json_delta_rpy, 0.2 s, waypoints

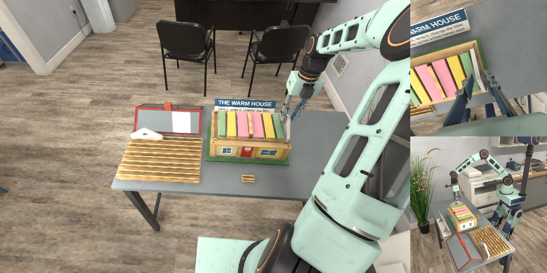R 568 -149 178, 0 1 -100, 1 -100 -1, 30. Base. Camera -4 141 730, 63 5 -78, 7 -100 0

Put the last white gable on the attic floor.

{"arm": {"position": {"x": -0.2, "y": 0.5, "z": 22.6}}, "base": {"forward": -0.1, "left": 0.1, "turn_left": 0.0}}
